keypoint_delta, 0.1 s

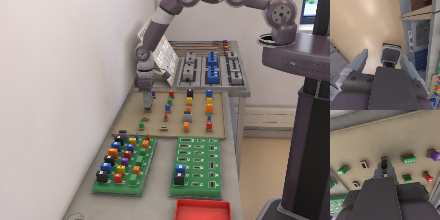R -96 598 1210, 0 100 0, 12 0 99, 15. L 417 450 540, 0 100 0, -81 0 59, 94. Base. Camera 644, -2 46 89, 100 4 0

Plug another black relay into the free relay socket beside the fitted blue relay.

R502467492503499514499499485 L500500500 B500500500
